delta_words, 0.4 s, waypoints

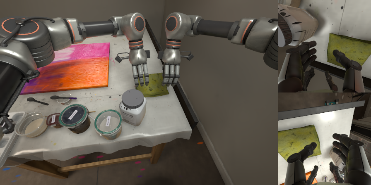R 130 403 432, -7 94 -35, 9 -34 -94, 44, tips 0 -32 145, 23 30 146, 0 30 146, -23 30 146. L 9 403 433, 13 94 -33, -9 34 94, 45, tips 0 32 145, 23 -31 147, 0 -31 147, -23 -30 147. Base. Camera 516, 0 75 66, 100 0 0

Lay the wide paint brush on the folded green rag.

R right 1 up 4 tipaway 0 close 1t500500500i500500500m500500500r500499500 L left 2 up 4 away 3 tipaway 0 close 6t500496500i500504500m500505500r500504500 B500500500
